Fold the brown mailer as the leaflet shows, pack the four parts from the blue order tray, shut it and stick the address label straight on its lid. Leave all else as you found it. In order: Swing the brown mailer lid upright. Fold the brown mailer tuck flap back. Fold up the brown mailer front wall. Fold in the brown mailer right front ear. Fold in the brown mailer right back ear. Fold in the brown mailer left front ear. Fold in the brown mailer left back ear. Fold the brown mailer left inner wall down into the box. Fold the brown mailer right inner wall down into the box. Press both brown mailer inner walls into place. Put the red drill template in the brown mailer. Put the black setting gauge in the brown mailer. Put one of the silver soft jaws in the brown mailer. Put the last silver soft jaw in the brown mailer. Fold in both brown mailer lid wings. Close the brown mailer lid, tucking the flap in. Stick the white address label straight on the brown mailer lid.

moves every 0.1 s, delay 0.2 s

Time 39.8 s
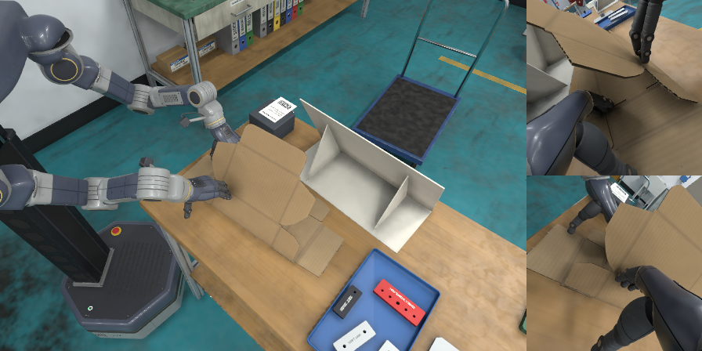C552 R464693382499600500575501566096t515488623i521607623m504606625r487607622l472604602e392687386 L476705425492598482421504561096t515511622i521394624m504393625r487393622l472396602e400687487

Lm499500501
Ri501501500
Ri501497501
R500501500499499500500i501496501 Lm499501501
R502502501i501496501
R503503501500499499500i500496502
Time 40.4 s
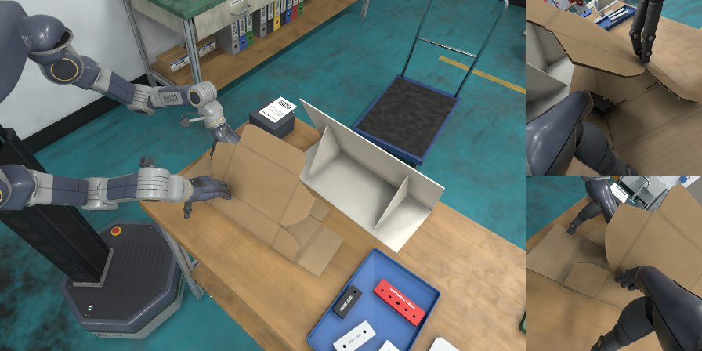C552 R464693382500600500575500566096t515488623i521604624m504606625r487607622l472604602e391687386 L476705425492598482421504561096t515511623i521394624m504393625r487393622l472396602e400687487

R503503500i500495502
R502502500i499497501
Ri499500500
Ri500506498
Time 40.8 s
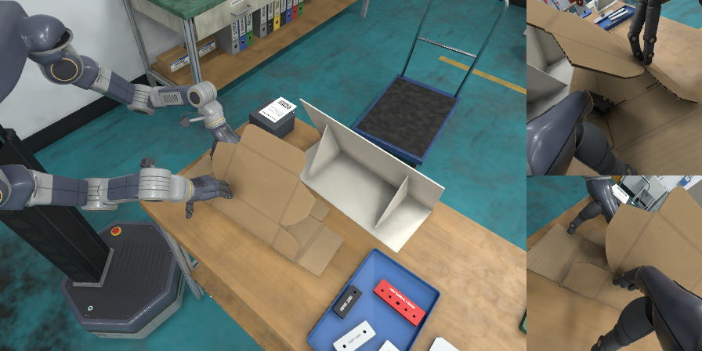C552 R465694382501600500574499567096t515488623i522598626m504604625r487607622l472604602e391687386 L476705425492598482421504561096t515511623i521394624m504393625r487393622l472396602e400687487

Ri500507498m500503500
Ri500508498m500504500 Lm499502501
Ri500508498
Ri500507497m500503499
Rm500502499
